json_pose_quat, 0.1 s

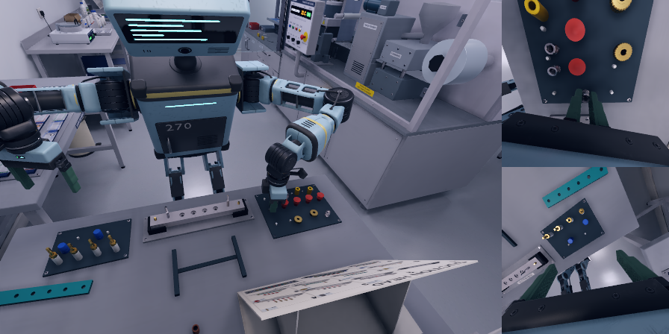R 386 -381 212, 0 0 -100, -35 -94 0, 110. L 458 214 39, 0 0 -100, 97 -25 0, 14. Base. Camera 947 -57 657, -73 27 -63, 30 95 6
{"right": {"position": [0.386, -0.381, 0.212], "rotation": [0.002, -0.984, 0.178, -0.002], "gripper": 0.110}, "left": {"position": [0.458, 0.214, 0.039], "rotation": [0.001, -0.791, -0.612, 0.002], "gripper": 0.014}, "base": [0.000, 0.000, 0.000]}

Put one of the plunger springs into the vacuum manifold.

{"left": {"position": [0.455, 0.199, 0.074], "gripper": 0.000}}
